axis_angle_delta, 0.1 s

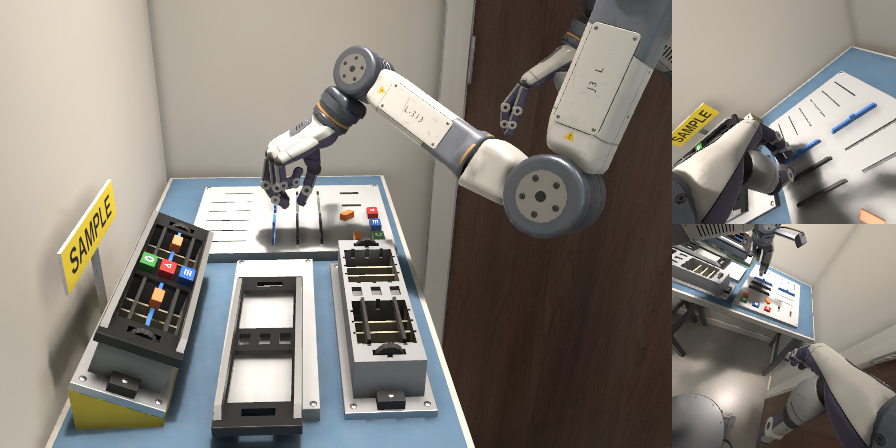R 332 44 138, -20 2 -98, 71 69 -13, 96, tips 15 -12 123, 21 106 124, 4 106 125, -13 107 122, -28 104 102. L 452 474 65, 1 0 -100, -51 -86 -1, 10, tips 15 -34 124, 24 -59 126, 7 -60 125, -10 -40 66, -21 -39 59. Base. Camera -352 943 470, 74 -51 -44, -56 -83 1

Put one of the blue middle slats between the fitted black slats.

right position: 0.0 0.0 0.0; rotation: 0.81 0.59 -0.04 0.1
left position: 5.6 -1.6 -0.1; rotation: 0.16 -0.98 -0.11 0.2; gripper: 1.1; thumb: 0.0 0.0 0.0; index: 0.0 -0.1 -0.1; middle: 0.0 0.0 0.0; ring: 0.0 0.0 0.0; little: 0.0 0.0 0.0
base: 0.0 0.0 0.0
